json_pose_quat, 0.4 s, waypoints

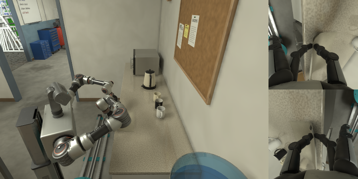R 448 68 964, 40 -16 -90, -83 35 -43, 0, tips 0 -8 146, 23 84 143, 0 9 148, -23 79 145. L 544 301 964, 40 -17 -90, 83 -35 43, 0, tips 0 10 146, 23 -96 135, 0 -8 148, -23 -94 136. Base. Camera 200 -967 1877, 33 81 -48, 92 -38 0
{"right": {"position": [0.448, 0.068, 0.964], "rotation": [0.123, -0.542, 0.811, -0.181], "gripper": 0.000, "thumb": [0.000, -0.008, 0.146], "index": [0.023, 0.084, 0.143], "middle": [0.000, 0.009, 0.148], "ring": [-0.023, 0.079, 0.145]}, "left": {"position": [0.544, 0.301, 0.964], "rotation": [0.183, 0.812, 0.541, 0.122], "gripper": 0.000, "thumb": [0.000, 0.010, 0.146], "index": [0.023, -0.096, 0.135], "middle": [0.000, -0.008, 0.148], "ring": [-0.023, -0.094, 0.136]}, "base": [0.000, 0.000, 0.000]}

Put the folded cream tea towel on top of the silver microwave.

{"right": {"position": [0.475, 0.057, 1.036], "rotation": [0.107, -0.546, 0.816, -0.158], "thumb": [0.000, 0.022, 0.126], "index": [0.023, 0.088, 0.140], "middle": [0.000, -0.034, 0.116], "ring": [-0.023, 0.078, 0.145]}, "left": {"position": [0.571, 0.290, 1.036], "rotation": [0.159, 0.817, 0.544, 0.108], "thumb": [0.000, -0.011, 0.135], "index": [0.023, -0.095, 0.136], "middle": [0.000, 0.024, 0.129], "ring": [-0.023, -0.086, 0.140]}, "base": [0.000, 0.001, 0.000]}
